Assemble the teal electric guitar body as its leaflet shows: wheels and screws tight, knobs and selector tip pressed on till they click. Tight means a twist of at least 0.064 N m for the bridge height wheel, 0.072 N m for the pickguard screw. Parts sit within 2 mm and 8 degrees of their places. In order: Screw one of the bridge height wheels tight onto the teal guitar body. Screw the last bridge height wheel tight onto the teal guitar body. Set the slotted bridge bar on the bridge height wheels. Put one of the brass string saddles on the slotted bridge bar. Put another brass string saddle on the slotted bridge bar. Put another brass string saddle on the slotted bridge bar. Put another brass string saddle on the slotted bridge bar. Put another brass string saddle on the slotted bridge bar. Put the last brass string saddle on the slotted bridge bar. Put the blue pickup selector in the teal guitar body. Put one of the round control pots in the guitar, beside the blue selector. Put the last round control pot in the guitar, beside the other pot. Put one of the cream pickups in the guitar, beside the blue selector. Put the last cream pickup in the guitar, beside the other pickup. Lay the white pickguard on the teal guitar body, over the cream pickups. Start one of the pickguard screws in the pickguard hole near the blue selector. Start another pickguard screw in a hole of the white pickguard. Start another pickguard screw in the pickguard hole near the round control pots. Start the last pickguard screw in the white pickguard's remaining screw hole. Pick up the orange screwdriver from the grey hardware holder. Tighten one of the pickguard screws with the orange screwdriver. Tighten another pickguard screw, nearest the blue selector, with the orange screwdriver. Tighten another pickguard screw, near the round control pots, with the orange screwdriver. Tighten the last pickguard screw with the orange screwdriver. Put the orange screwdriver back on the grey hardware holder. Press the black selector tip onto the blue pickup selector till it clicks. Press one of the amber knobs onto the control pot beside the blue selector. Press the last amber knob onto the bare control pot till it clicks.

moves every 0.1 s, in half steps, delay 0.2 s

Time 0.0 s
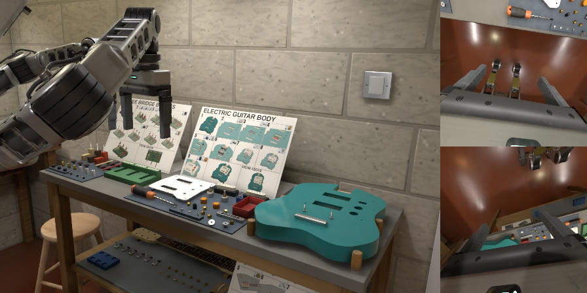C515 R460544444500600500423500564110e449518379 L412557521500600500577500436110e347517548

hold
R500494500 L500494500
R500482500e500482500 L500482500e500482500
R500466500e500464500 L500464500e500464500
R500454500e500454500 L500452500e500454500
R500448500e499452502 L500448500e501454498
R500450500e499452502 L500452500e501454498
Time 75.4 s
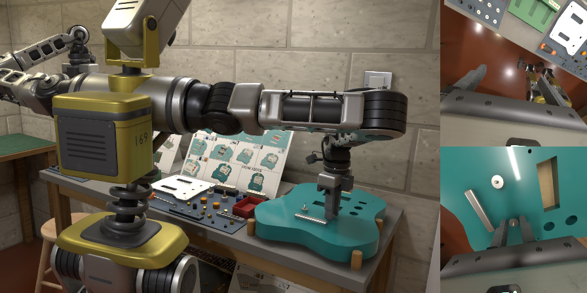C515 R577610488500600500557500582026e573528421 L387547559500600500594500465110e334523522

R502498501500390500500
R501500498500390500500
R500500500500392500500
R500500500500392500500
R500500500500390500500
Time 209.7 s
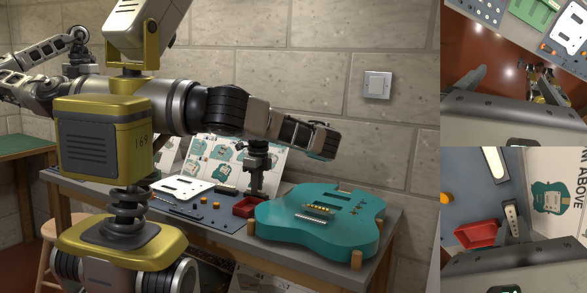C515 R531615546500600500557500582017e564557482 L387547559500600500594500465110e334524522

R538426489
R567452478
R587476474
R595492471
R595498471
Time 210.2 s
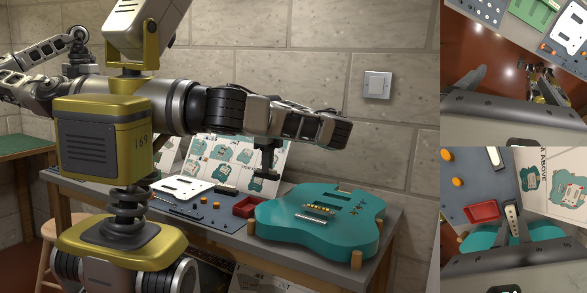C515 R541597543500600500557500582017e569548478 L387547559500600500594500465110e334524522

R596500469
R596500469
R597500472
R597500472
R595500471
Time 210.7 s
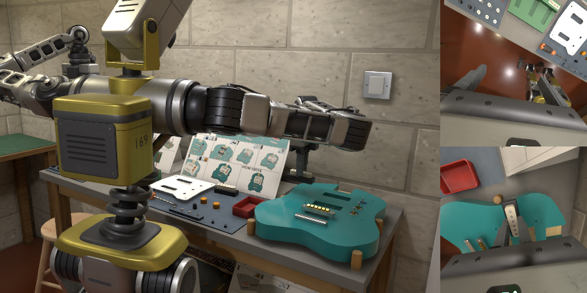C515 R567596534500600500557500582017e574545464 L387547559500600500594500465110e334524522

R595502471
R589510473
R562528480
R529542489
R509532495
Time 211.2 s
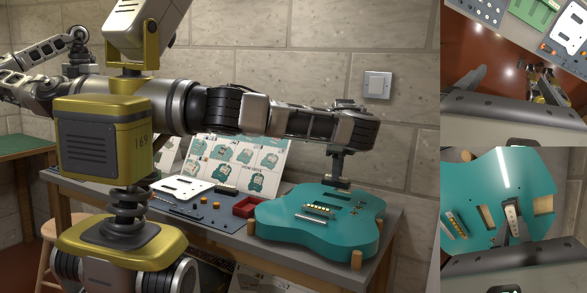C515 R592598526499600500557500582017e576543457 L387547559500600500594500465110e334524522

R502512501
R500500500500502500500
hold
hold
hold
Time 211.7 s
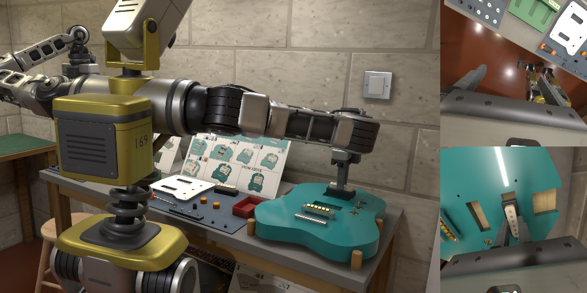C515 R595604526500600500557500582017e576545456 L387547559500600500594500465110e334524522

hold
R490504507
R483510512
R487512509500498500500
R495512502
R498510499
R500508500
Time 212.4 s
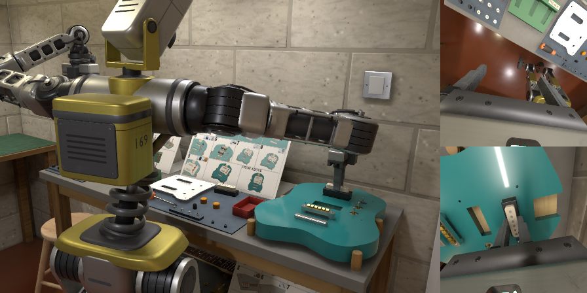C515 R592605527500600500557500582017e575545457 L387547559500600500594500465110e334524522

hold
hold
hold
R500510500
R500520500
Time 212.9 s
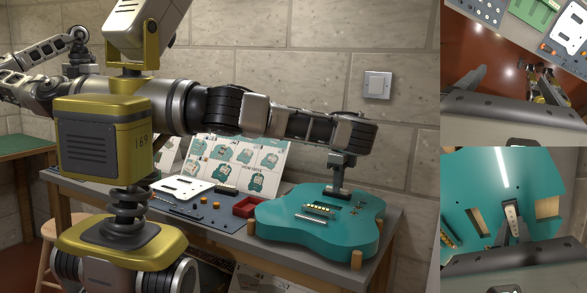C515 R592607527500600500557500582017e575546457 L387547559500600500594500465110e334524522

R500520500
R500514500
hold
hold
R500500500
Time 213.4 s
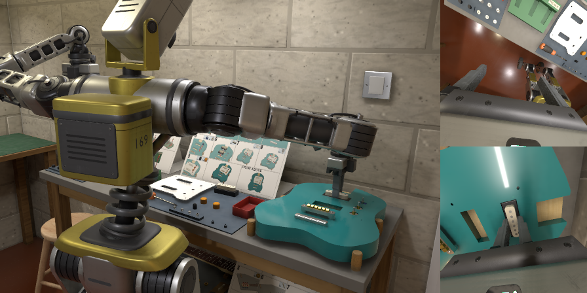C515 R592611527500600500557500582017e575547458 L387547559500600500594500465110e334524522

hold
R500500500500500500515
R500500500500500500507
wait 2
R500496500
R497472501
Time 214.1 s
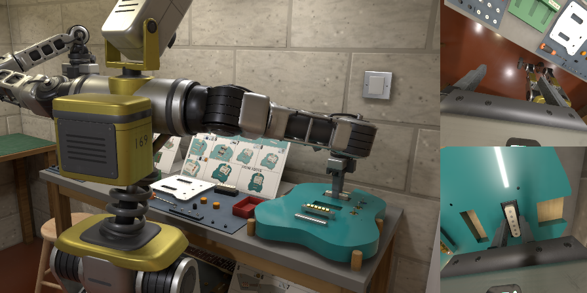C515 R592611527500600500557500582024e575547458 L387547559500600500594500465110e334524522

R489448504
R459452517
R425472529500498500504
R406488536500496500500
R402496537500496500497
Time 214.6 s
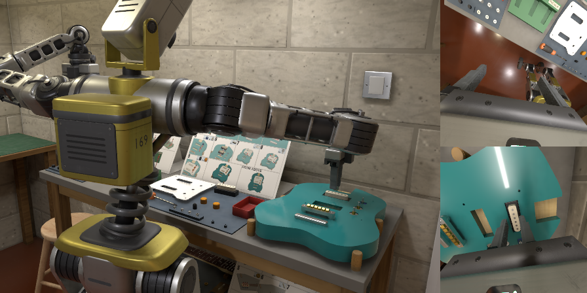C515 R588603529500600500557500582024e575545458 L387547559500600500594500465110e334524522

R401500538
R401500538500498500500e486508546
R401500538499496502500e482504553
R401500538499496502500e477510555
R401500538500496500500
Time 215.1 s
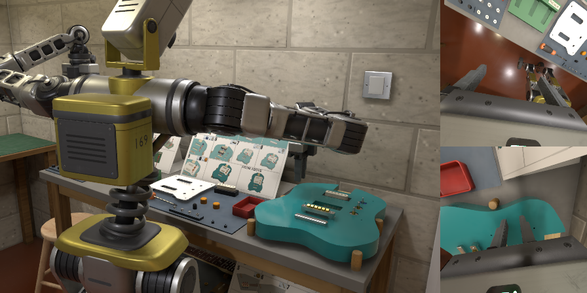C515 R562602539500600500554500584025e573548468 L387547559500600500594500465110e334524522

R401500538
R401500538500498500500
R401500538500496500500
R401500538502496501500
R402502537502496501504
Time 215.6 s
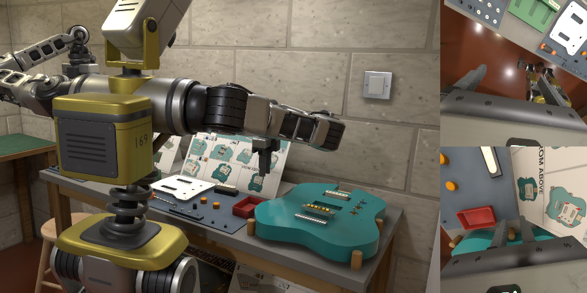C515 R535602550500600500552500586025e564551484 L387547559500600500594500465110e334524522

R406514536
R417530532500498500497
R446548522
R476556509
R495538502
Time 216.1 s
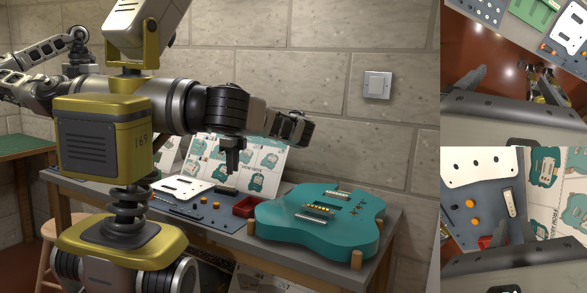C515 R509605560500600500549500587028e550554501 L387547559500600500594500465110e334524522

hold
hold
hold
hold
hold
R502514501500498500500
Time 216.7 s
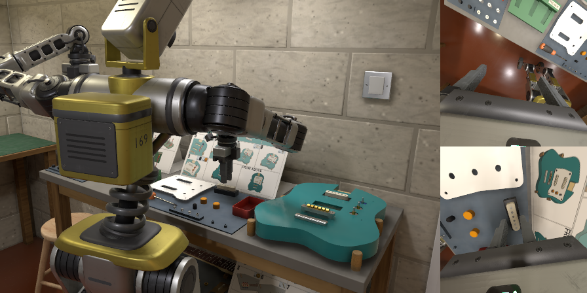C515 R506613561500600500549500587027e547557502 L387547559500600500594500465110e334524522

R503528499
R501532498
R498524499
R498514499
R500504500
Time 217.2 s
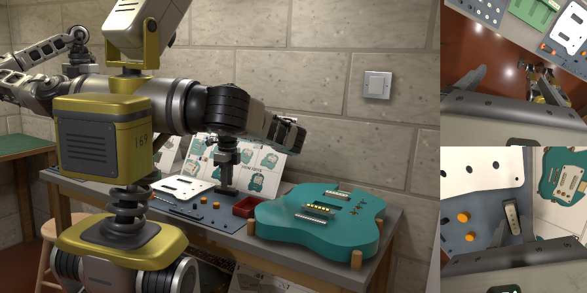C515 R506618561500600500548500588027e546559501 L387547559500600500594500465110e334524522

hold
R502498501500500500473
hold
R500500500
hold
hold
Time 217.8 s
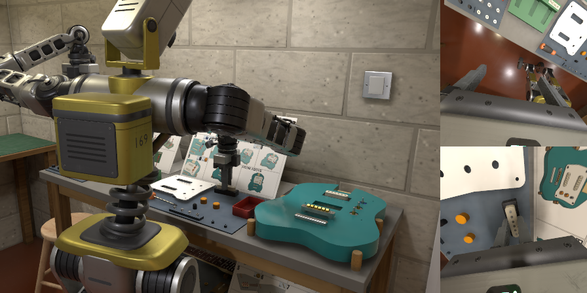C515 R506619561500600500548500588017e546559501 L387547559500600500594500465110e334524522

hold
R500472500
R500440500
R503414499
R510406492
R536426475
R563454458499502502500
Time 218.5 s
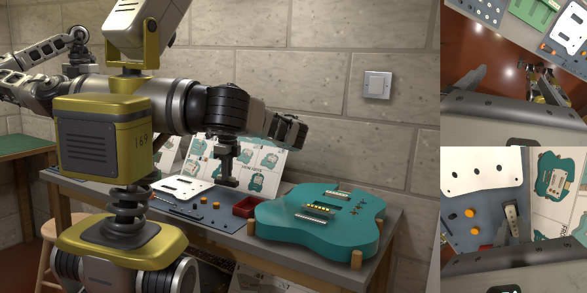C515 R506608561500600500548500588017e548555502 L387547559500600500594500465110e334524522

R580480446499504502500
R584494442498504499500
R584500442498504499500
R586500442
R587500441500502500500
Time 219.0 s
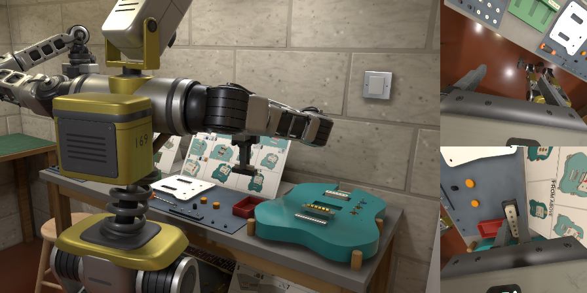C515 R523596549500600500550500586017e562550489 L387547559500600500594500465110e334524522

R587500441500504500500
R586500442
R586500442498504499500
R584500442498504499500
R584498442500504500500
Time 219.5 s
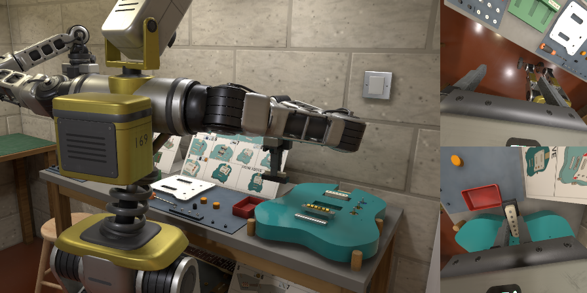C515 R547596533500600501553500585017e573546466 L387547559500600500594500465110e334524522

R586498442500504500500
R586500442
R586504442498504499500
R580510444
R555528461500502500500
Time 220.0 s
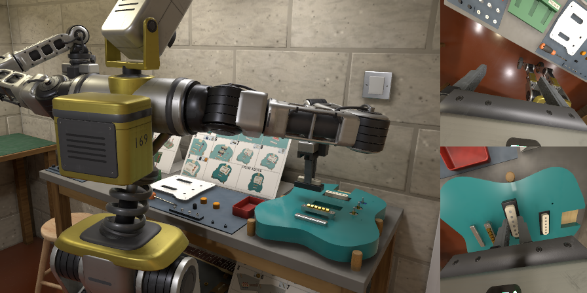C515 R570596517500600500555500583017e577541445 L387547559500600500594500465110e334524522

R527544479
R510532493
hold
R500500500
hold
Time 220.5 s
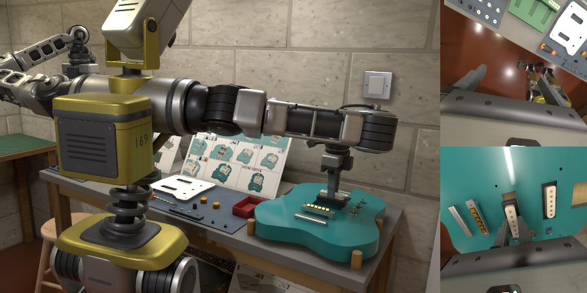C515 R583604508500600500557500582017e576539437 L387547559500600500594500465110e334524522

hold
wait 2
R490504507
R482508511
R485512509
R494512504
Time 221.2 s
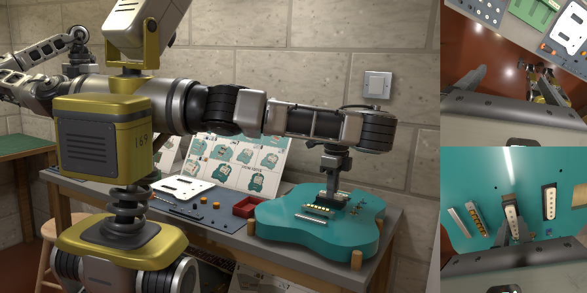C515 R581604509500600500557500582017e576539437 L387547559500600500594500465110e334524522

R500510500
R502508501
hold
hold
hold
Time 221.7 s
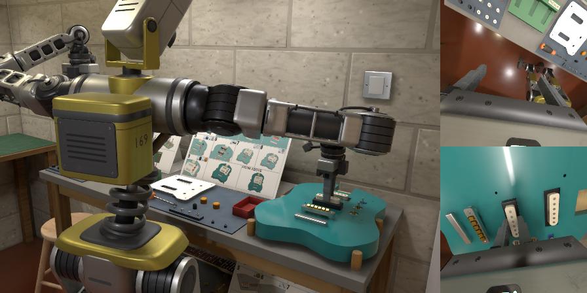C515 R580607510500600500557500582017e576540439 L387547559500600500594500465110e334524522

R500510500
R500520500
R500520500
R500514500
hold
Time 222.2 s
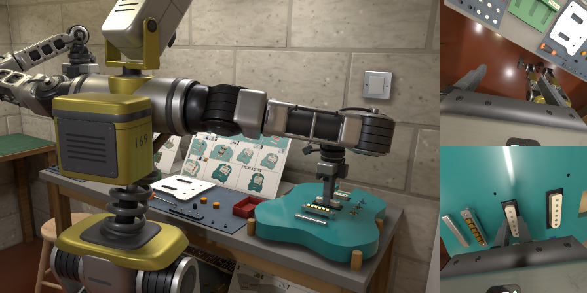C515 R580610510500600500557500582017e576541439 L387547559500600500594500465110e334524522

hold
R500500500
hold
R500500500500500500515
R500500500500500500507
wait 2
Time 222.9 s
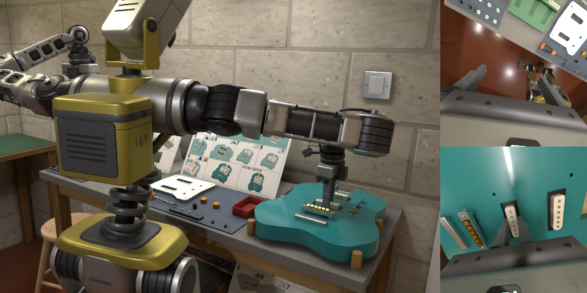C515 R580611510500600500557500582031e576542439 L387547559500600500594500465110e334524522

R498496499
R497472501
R490448507500500500505
R459452523
R427472539500500500504
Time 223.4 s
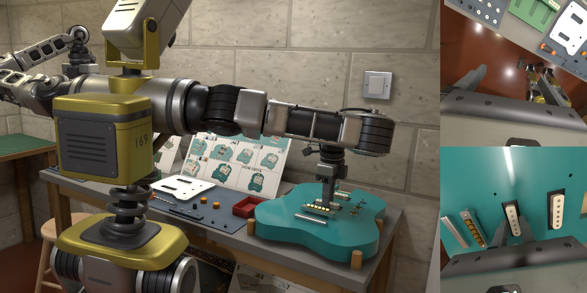C515 R580609510500600500557500582024e576541439 L387547559500600500594500465110e334524522

R409488551
R404496551500500500504e497520565
R404500551
R406500552500500500505
R404500551
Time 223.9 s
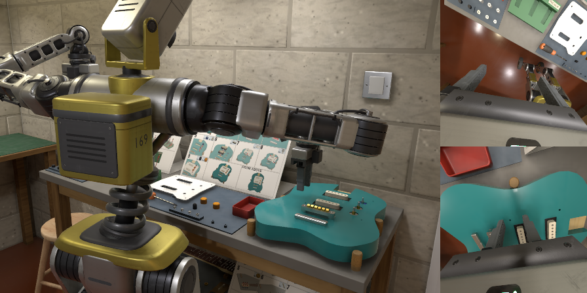C515 R561602520500600500557500582038e576544450 L387547559500600500594500465110e334524522

R404500551500500500504
R404502551
R406500552500500500505
R403500553
R404500551502500501504
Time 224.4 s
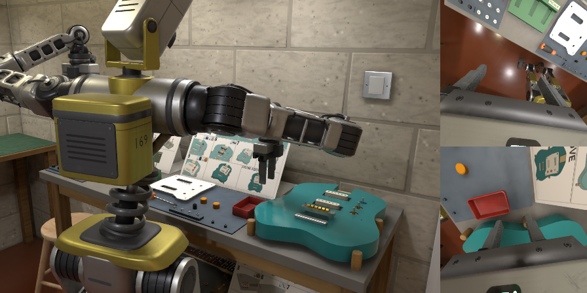C515 R535602534500600500557500582047e570551472 L387547559500600500594500465110e334524522

R404500551
R406500552500500500505
R406500552
R404500551502500501504
R404498551
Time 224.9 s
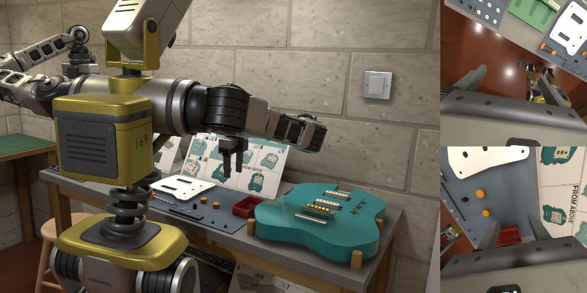C515 R509602549500600500557500582061e555555495 L387547559500600500594500465110e334524522

R406500552502500501504
R406500552
R404500551500500500505
R404506551
R413518546
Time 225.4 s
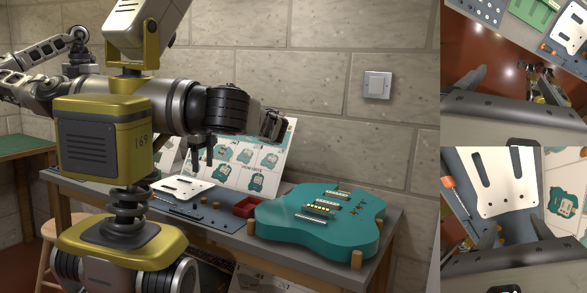C515 R482602563500600500557500582069e533554512 L387547559500600500594500465110e334524522

R441538533
R473550516
R493538506
hold
hold
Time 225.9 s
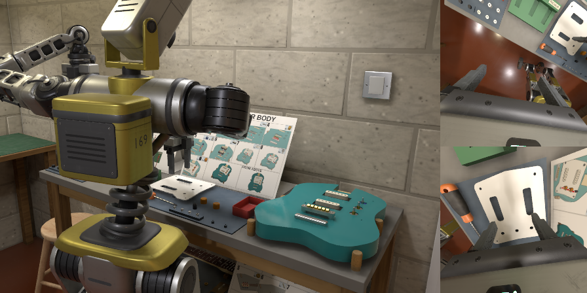C515 R464609573500600499557500582074e510553518 L387547559500600500594500465110e334524522

hold
R502500501
hold
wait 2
R500518500
R500538500
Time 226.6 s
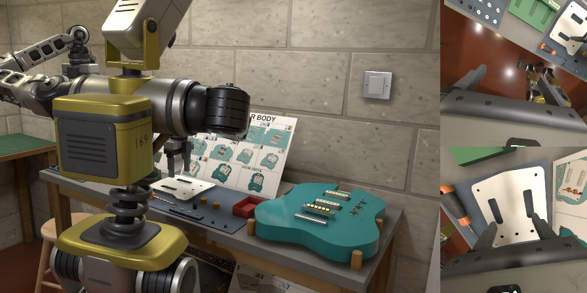C515 R464611573500600500557500582074e510554518 L387547559500600500594500465110e334524522

R500544500
R500540500
R500530500
R501520498
R500510500
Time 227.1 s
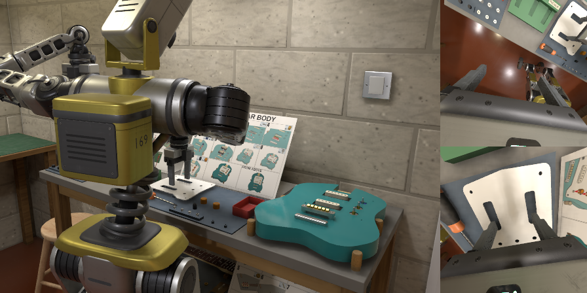C515 R464619573500600500557500582074e508557517 L387547559500600500594500465110e334524522

hold
hold
R500500500500500500460
R500500500500500500460
R500500500500500500460
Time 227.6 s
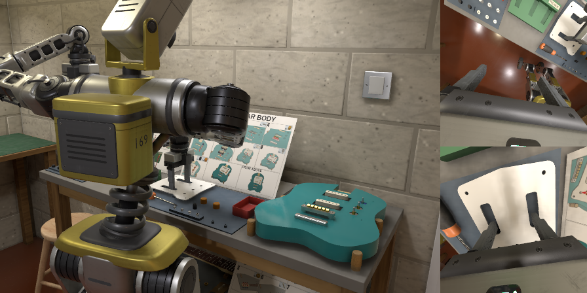C515 R464622573500600500557500582074e507558516 L387547559500600500594500465110e334524522

R500500500500500500490
R500500500500500500490
R500500500500500500490
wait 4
R500472500
R500442500
R503422497
R512420492
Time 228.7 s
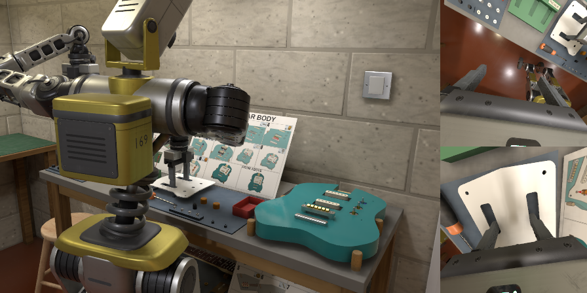C515 R464618573500600500557500582064e508557517 L387547559500600500594500465110e334524522

R540438481
R569464465
R587484454e598514468
R593496450
R593500450
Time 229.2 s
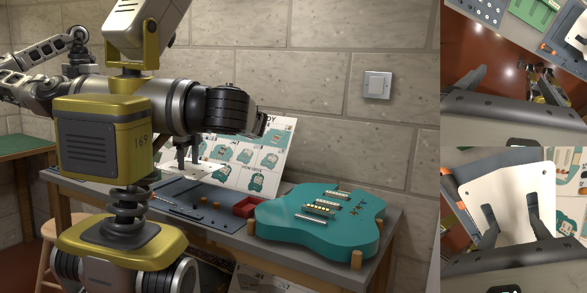C515 R474602568500600501557500582064e522551516 L387547559500600500594500465110e334524522

R593502450
R593502450
R593502450
R593502450
R593500450
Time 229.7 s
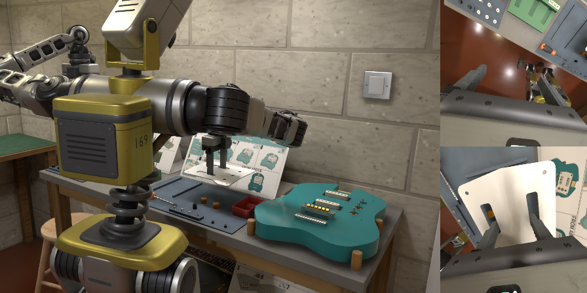C515 R500602554500600501557500582064e547554503 L387547559500600500594500465110e334524522

R592500452
R592500452
R592500452
R592500452
R592500452
